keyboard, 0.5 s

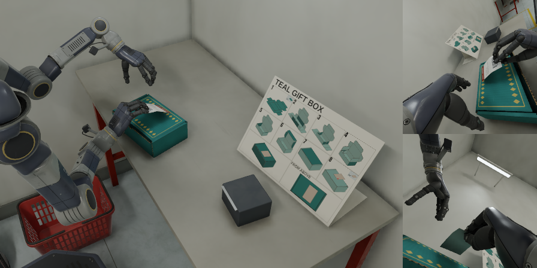R -212 830 1091, 72 21 66, 17 -98 12, 0, tips 16 41 124, 21 50 126, 3 53 125, -11 56 120, -27 56 109. L -240 815 1239, 16 99 -6, -92 17 36, 88, tips 15 5 125, 20 -98 127, 4 -98 126, -12 -97 121, -28 -100 104. Base. Camera 1774, 0 66 75, 100 0 0

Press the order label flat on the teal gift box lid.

R> d4 f7 w4 i1 j2 L> d39 f14 s29 i2 q2 j3 x8 thumb 0 -6 0 middle 0 8 0 ring 0 9 0 little -1 -6 -4
